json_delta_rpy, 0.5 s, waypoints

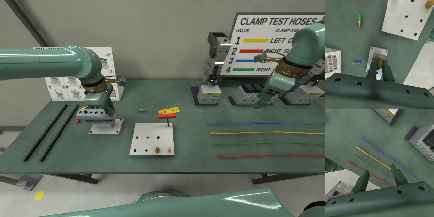R 401 -404 201, 0 -1 -100, 69 -72 0, 61. L 457 185 143, 0 0 -100, -100 10 0, 15. Base. Camera 150 -7 501, 63 -6 -77, -10 -100 0

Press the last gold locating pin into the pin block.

{"right": {"position": {"x": -0.3, "y": 0.5, "z": -0.4}, "rotation": {"roll": 0.5, "pitch": -0.1, "yaw": -0.5}}, "left": {"position": {"x": -0.4, "y": -0.1, "z": 1.5}, "rotation": {"roll": 0.0, "pitch": 0.1, "yaw": 0.0}, "grip": 0.30}, "base": {"forward": -0.1, "left": -0.1, "turn_left": 0.0}}
